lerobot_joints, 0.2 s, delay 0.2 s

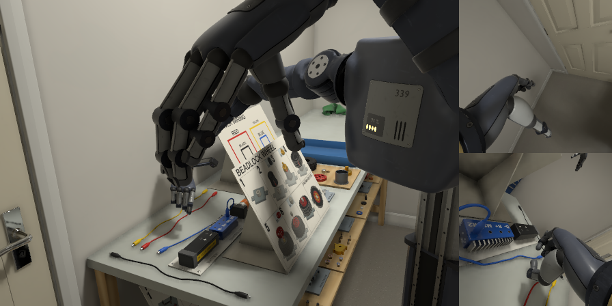R joints 33 79 -77 62 -11 70 42, 375 -502 63, 23 30 -93, 24 90 35, 12, tips 18 28 106, 17 66 108, 7 44 74, -10 40 66, -21 39 59. L joints 81 34 -33 96 53 -115 35, 575 236 503, 0 0 -100, -100 0 0, 96, tips 15 12 123, 21 -106 124, 4 -106 125, -13 -107 122, -28 -104 102. Torso joints 830. Camera 718 513 600, -42 -86 -31, -89 45 -4
{"right_j1.pos": 32.8, "right_j2.pos": 79.3, "right_j3.pos": -77.1, "right_j4.pos": 61.8, "right_j5.pos": -10.8, "right_j6.pos": 70.4, "right_j7.pos": 42.4, "right_grip.pos": 13, "right_thumb_x.pos": 17.6, "right_thumb_y.pos": 27.9, "right_thumb_z.pos": 106.2, "right_index_x.pos": 17.3, "right_index_y.pos": 66.5, "right_index_z.pos": 107.7, "right_middle_x.pos": 6.6, "right_middle_y.pos": 43.6, "right_middle_z.pos": 73.8, "right_ring_x.pos": -9.8, "right_ring_y.pos": 40.4, "right_ring_z.pos": 65.9, "right_little_x.pos": -21.4, "right_little_y.pos": 39.1, "right_little_z.pos": 59.4, "left_j1.pos": 81.3, "left_j2.pos": 34.1, "left_j3.pos": -33.4, "left_j4.pos": 96.4, "left_j5.pos": 52.7, "left_j6.pos": -115.3, "left_j7.pos": 34.8, "left_grip.pos": 100, "left_thumb_x.pos": 15.1, "left_thumb_y.pos": 12.0, "left_thumb_z.pos": 123.1, "left_index_x.pos": 21.1, "left_index_y.pos": -105.7, "left_index_z.pos": 124.2, "left_middle_x.pos": 4.0, "left_middle_y.pos": -106.2, "left_middle_z.pos": 125.3, "left_ring_x.pos": -12.5, "left_ring_y.pos": -106.9, "left_ring_z.pos": 121.5, "left_little_x.pos": -28.1, "left_little_y.pos": -104.4, "left_little_z.pos": 102.2, "t1.pos": 829.8}

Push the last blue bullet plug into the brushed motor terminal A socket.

{"right_j1.pos": 32.9, "right_j2.pos": 77.2, "right_j3.pos": -74.4, "right_j4.pos": 62.8, "right_j5.pos": -12.6, "right_j6.pos": 67.2, "right_j7.pos": 28.0, "right_grip.pos": 13, "right_thumb_x.pos": 17.5, "right_thumb_y.pos": 27.8, "right_thumb_z.pos": 106.2, "right_index_x.pos": 17.2, "right_index_y.pos": 66.4, "right_index_z.pos": 107.7, "right_middle_x.pos": 6.6, "right_middle_y.pos": 43.6, "right_middle_z.pos": 73.9, "right_ring_x.pos": -9.8, "right_ring_y.pos": 40.4, "right_ring_z.pos": 65.9, "right_little_x.pos": -21.2, "right_little_y.pos": 39.1, "right_little_z.pos": 58.9, "left_j1.pos": 81.3, "left_j2.pos": 34.1, "left_j3.pos": -33.4, "left_j4.pos": 96.4, "left_j5.pos": 52.7, "left_j6.pos": -115.3, "left_j7.pos": 34.8, "left_grip.pos": 100, "left_thumb_x.pos": 15.1, "left_thumb_y.pos": 12.0, "left_thumb_z.pos": 123.1, "left_index_x.pos": 21.1, "left_index_y.pos": -105.7, "left_index_z.pos": 124.2, "left_middle_x.pos": 4.0, "left_middle_y.pos": -106.2, "left_middle_z.pos": 125.3, "left_ring_x.pos": -12.5, "left_ring_y.pos": -106.9, "left_ring_z.pos": 121.5, "left_little_x.pos": -28.1, "left_little_y.pos": -104.4, "left_little_z.pos": 102.2, "t1.pos": 829.8}
